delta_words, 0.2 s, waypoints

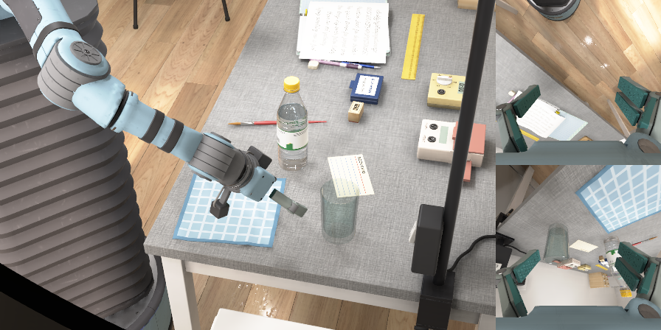R 4 943 1004, 44 78 46, -67 -6 74, 120. L -182 837 1815, 0 100 0, -49 0 87, 120. Camera 1081, -3 66 75, 100 5 0

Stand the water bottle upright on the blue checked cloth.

R right 3 down 20 away 89 tipaway 12 cw 9 tipright 12 open 1 L down 1 away 1 tipaway 0
